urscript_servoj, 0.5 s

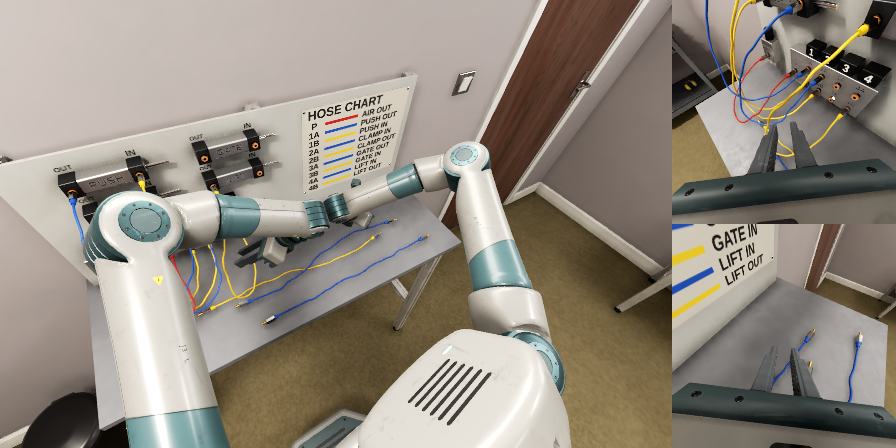R joints 105 35 -127 104 -117 92 -41, 664 -388 68, 27 -65 -71, -92 -39 0, 23. L joints 117 -1 -119 101 -92 96 -33, 617 57 177, 42 57 -71, 81 -59 0, 23. Torso joints 681. Base. Camera 111 124 868, 54 -38 -75, -52 -85 6
servoj([1.8343, 0.6158, -2.2234, 1.8164, -2.0347, 1.6041, -0.7169]) # right
rq_move(208) # right
servoj([2.0355, -0.0117, -2.0784, 1.7550, -1.6036, 1.6777, -0.5724]) # left
rq_move(208) # left
set_torso([0.681])
set_base([0.000, 0.000, 0.0000])

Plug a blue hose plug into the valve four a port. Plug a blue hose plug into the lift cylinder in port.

servoj([1.7845, 0.6889, -2.2196, 1.6074, -1.9103, 1.6744, -0.6417]) # right
servoj([1.8252, -0.0624, -2.1727, 1.6389, -1.4935, 1.7225, -0.2106]) # left
set_base([0.000, 0.000, -0.0003])
